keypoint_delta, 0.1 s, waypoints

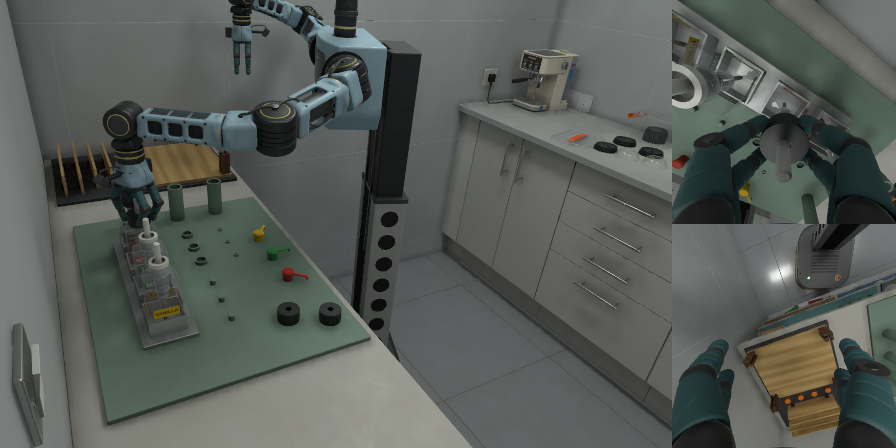R -292 388 1778, 0 100 0, 14 0 -99, 112, tips 19 -66 131, 19 66 131, -19 66 131, -19 -66 131. L -409 565 1017, 0 100 0, -87 0 49, 29, tips 19 23 130, 19 -23 130, -19 -22 130, -19 23 131. Base. Camera 736, 3 48 88, 100 -6 0

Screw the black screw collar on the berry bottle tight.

R500500500 L500500500516500497483500501t499496499i500510497m500508498r500489497 B500500500
